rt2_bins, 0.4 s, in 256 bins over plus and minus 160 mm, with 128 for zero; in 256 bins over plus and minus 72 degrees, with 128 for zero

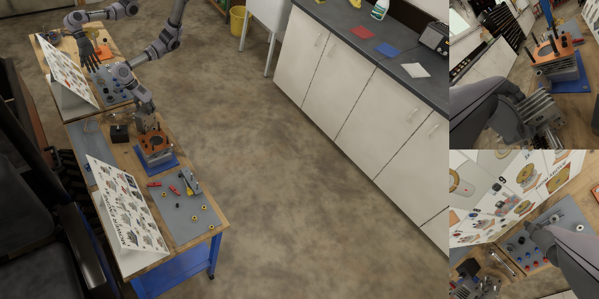R 410 -134 172, 0 97 -22, 0 -22 -97, 29, tips 55 104 75, 30 144 97, 5 153 102, -20 144 98, -44 122 85. L 374 287 107, 0 -1 -100, 44 -90 1, 38, tips 15 -20 124, 23 -73 125, 5 -73 125, -12 -43 55, -28 -41 51. Base. Camera 926 1319 1256, -47 -40 -78, -72 68 9

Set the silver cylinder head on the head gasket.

0 128 128 128 128 128 128 177 128 128 128 128 128 128 128 128 128 128 128 128 128 128 128 128 130 128 128 128 128 194 128 128 128 128 128 128 128 128 128 128 128 128 128 128 128 128 128 128
